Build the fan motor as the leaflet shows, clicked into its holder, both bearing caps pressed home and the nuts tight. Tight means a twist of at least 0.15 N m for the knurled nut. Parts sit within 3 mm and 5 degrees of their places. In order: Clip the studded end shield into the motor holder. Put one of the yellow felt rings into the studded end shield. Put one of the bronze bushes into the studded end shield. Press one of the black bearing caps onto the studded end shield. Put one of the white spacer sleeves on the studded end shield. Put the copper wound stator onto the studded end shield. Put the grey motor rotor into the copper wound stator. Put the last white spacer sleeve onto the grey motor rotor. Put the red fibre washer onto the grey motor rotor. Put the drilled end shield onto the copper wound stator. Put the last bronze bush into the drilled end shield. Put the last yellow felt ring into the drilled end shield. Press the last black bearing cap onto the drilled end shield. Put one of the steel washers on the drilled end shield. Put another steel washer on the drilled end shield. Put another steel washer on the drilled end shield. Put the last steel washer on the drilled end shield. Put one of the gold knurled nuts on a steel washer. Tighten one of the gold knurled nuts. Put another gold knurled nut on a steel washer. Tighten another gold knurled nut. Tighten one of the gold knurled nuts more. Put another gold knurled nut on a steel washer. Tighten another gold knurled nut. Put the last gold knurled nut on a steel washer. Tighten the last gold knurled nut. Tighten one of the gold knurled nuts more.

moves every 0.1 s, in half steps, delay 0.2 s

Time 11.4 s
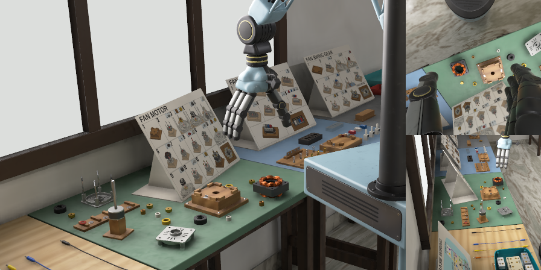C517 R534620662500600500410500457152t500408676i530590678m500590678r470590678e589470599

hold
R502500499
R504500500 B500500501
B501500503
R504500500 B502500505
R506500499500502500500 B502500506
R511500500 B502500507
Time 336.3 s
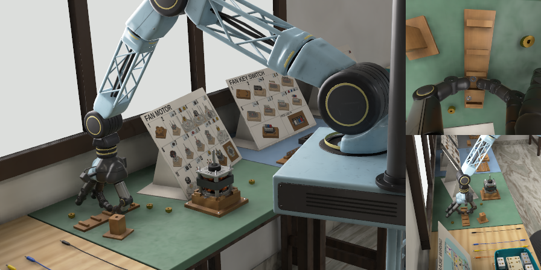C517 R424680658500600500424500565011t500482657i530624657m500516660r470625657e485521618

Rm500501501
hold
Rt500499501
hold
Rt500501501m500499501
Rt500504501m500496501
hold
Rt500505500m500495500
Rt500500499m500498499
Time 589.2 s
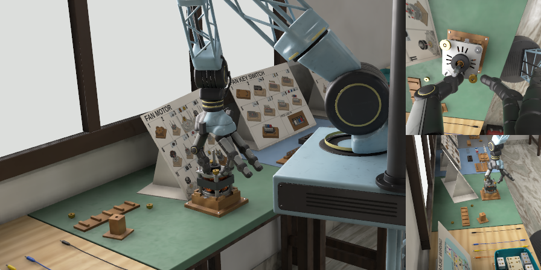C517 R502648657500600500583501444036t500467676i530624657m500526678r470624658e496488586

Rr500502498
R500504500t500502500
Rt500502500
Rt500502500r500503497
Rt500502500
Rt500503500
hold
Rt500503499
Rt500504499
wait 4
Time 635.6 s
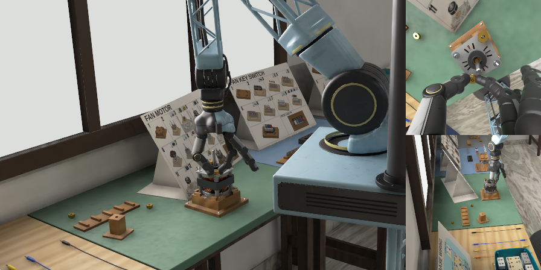C517 R502649658500600500597500523008t500482674i530605671m500513676r470605672e504484593

R499502498500508500500
R499502498500526500500r500498501
R499500498500528500500
R498500501500516500500i500499500r500497501
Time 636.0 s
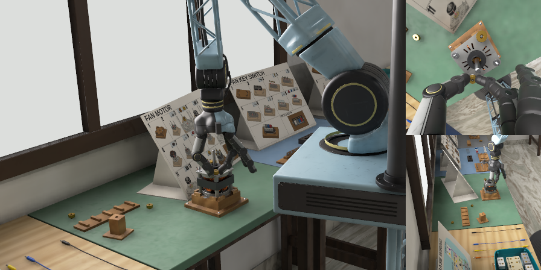C517 R502649657500600500599500515009t500481675i530599675m500513676r470601674e503484593

hold
Ri500498500m500470484r500498501
Ri500497501r500497501
hold
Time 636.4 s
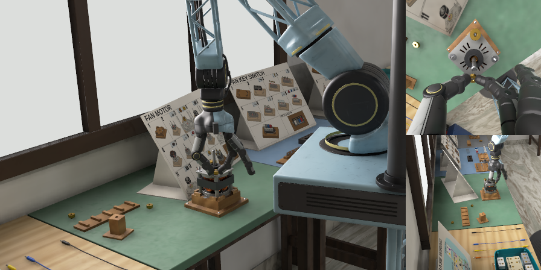C517 R502649657500600499600500508006t500483674i530596676m500512676r470597675e503484592

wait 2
Rt500509496m500484493
Rt500501500m500499500
Rt500499500m500501500
hold
Rt500499500
Rt500498500m500500499
Rt500494500i500502499m500504499r500502499
Rt500490501i500515492m500509501r500515492
Rt500488502i500520489m500510502r500520489
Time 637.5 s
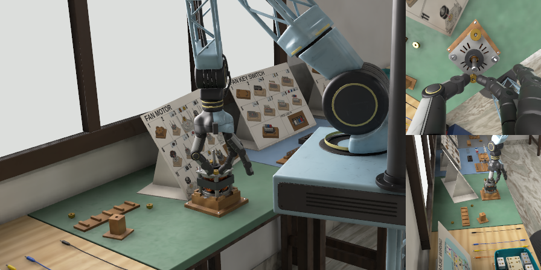C517 R502649657500600500600500508013t500481674i530595676m500516676r470595676e502484592

Rt500492502i500520488m500506502r500520488
Rt500498501i500515489m500506502r500515489
Rt500501501i500510492r500509492
Rt500502500m500506502r500505496
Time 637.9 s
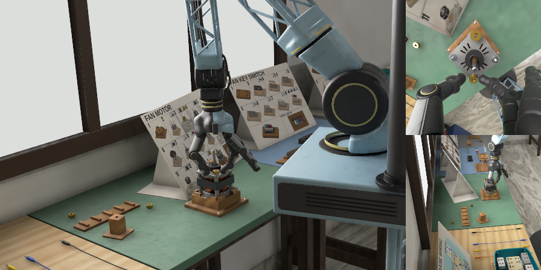C517 R502649657500600500600500508028t500471676i530619662m500522677r470619662e502484592

Ri500505496
Rt500501500m500507503
Rm500503501r500505496
Rm500498499
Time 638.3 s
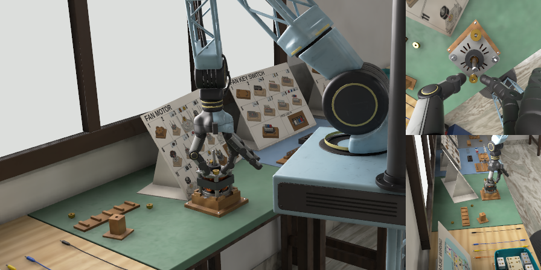C517 R502649657500600500600500508032t500472676i530623658m500527679r470622660e502485592

R500500500i500502498m500497499r500502498
hold
hold
R500500500500474500500
R500500500500454500500
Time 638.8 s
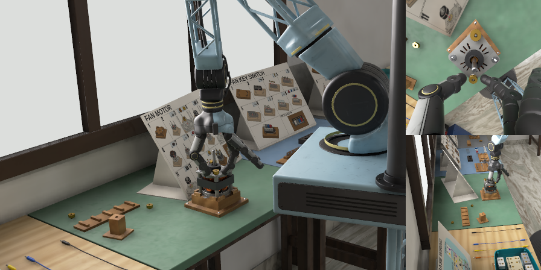C517 R502649657500600500600500508030t500473676i530623659m500526678r470625657e502485592

R500500500500466500500
hold
hold
Rm500498499
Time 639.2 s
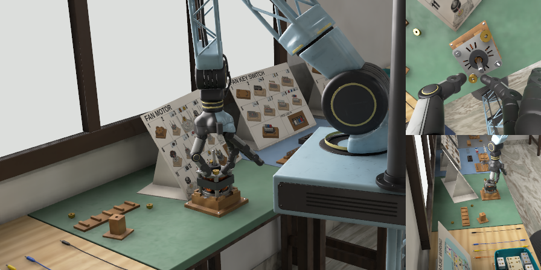C517 R502649657500600499596500530030t500473676i530623659m500526678r470625657e505483594

R499500503501498502500
hold
Rm500497499
hold
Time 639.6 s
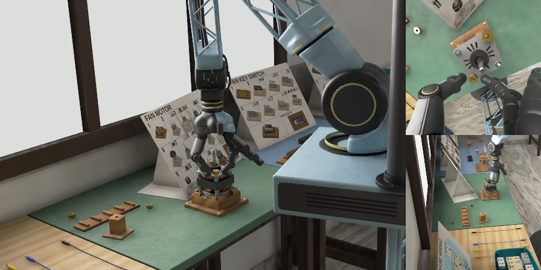C517 R502649657500600499595500530031t500473676i530623659m500527678r470625657e505483594

Rm500496500
hold
Rt500501500i500502498m500499500
Rt500505500m500500499
hold
Rt500505500
Rt500505500
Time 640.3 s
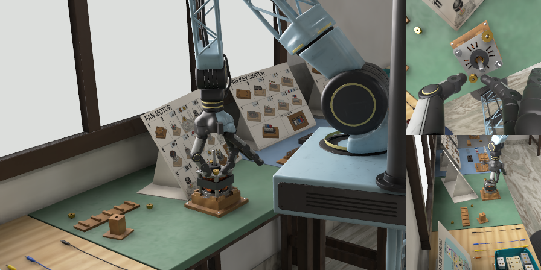C517 R502649657500600499595501530028t500475676i530622659m500527678r470625657e505483594

Rt500505500m500499500
Rt500502499m500496499
Rt500509496i500500499m500483494r500495504
Rt500518492i500497503m500468487r500493506
Rt500525487i500494505m500459480r500492506
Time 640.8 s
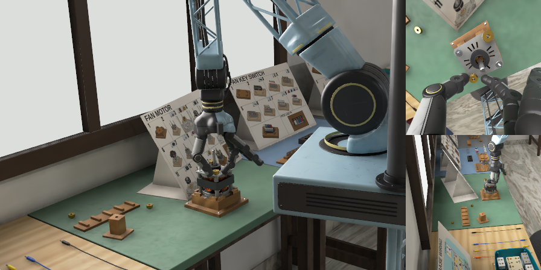C517 R502649657500600499595501530024t500479676i530621660m500527678r470623658e505483594

Rt500525488i500493505r500492506
Ri500493505r500492506
R498496514503500501500t500521490i500494505m500468483r500492505
Ri500492505r500492505
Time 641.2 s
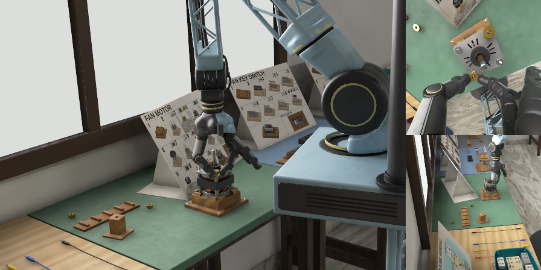C517 R502650655500600499595500530011t500484674i530612667m500518676r470613666e505483594

Ri500495503m500472485r500492505
Rt500521490i500499501m500471485r500492505
R497498517503508501500r500492505
R497498517503542501500r500493503
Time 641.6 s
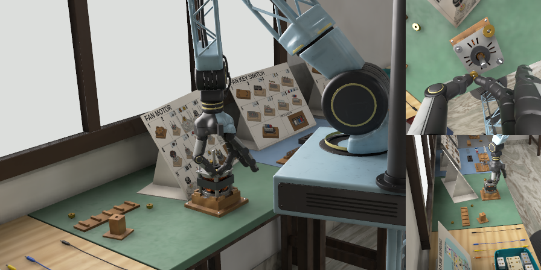C517 R502650655500600499595500530000t500488673i530603673m500511673r470602673e505483594

R498498519503574501500
R498498519503568501500r500497501
R500498520503542501500
R503500521503520501500t500520490m500473486r500498501
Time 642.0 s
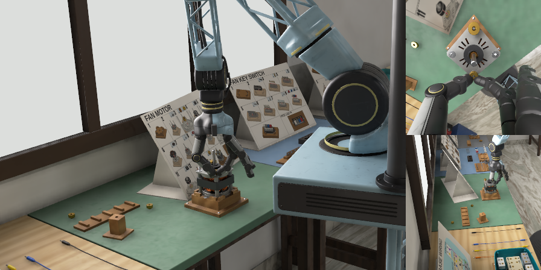C517 R502649655500600499600500492000t500489672i530606672m500510673r470596675e501485590

hold
hold
hold
Rt500515493i500501499m500479489
Rt500505498m500493497
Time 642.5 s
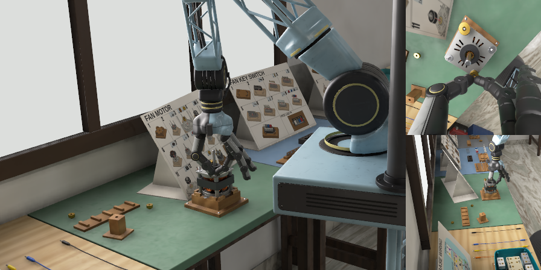C517 R501649655499600499599501484000t500490672i530606672m500510673r470595676e500485589

Rt500499500i500501500m500499500
Rm500500499
Rm500499499
Rt500502499
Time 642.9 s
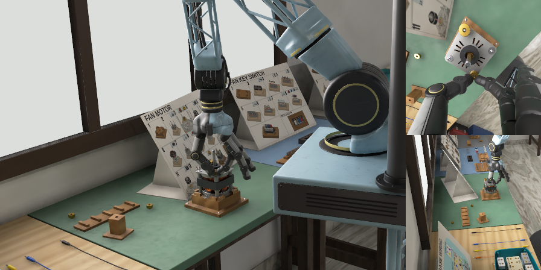C517 R501649655499600499599501484006t500486673i530605672m500515675r470595676e500485589

Rt500500499i500499501m500498499
Rt500493500i500506496m500503500r500510495
Rt500490501i500512491m500506501r500517491
R502502505t500488502i500508494m500508502r500517490
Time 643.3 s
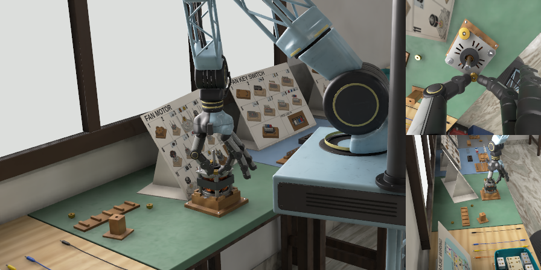C517 R502649657499600500599501484012t500483673i530608670m500518676r470597675e500485590

R501502502499496498500t500488503i500513489m500507502r500516489
R500502500499474498500t500489503m500503502r500514490
R500502500500452500500t500491503i500510492m500500501r500510492
R499504498500440500500r500506495
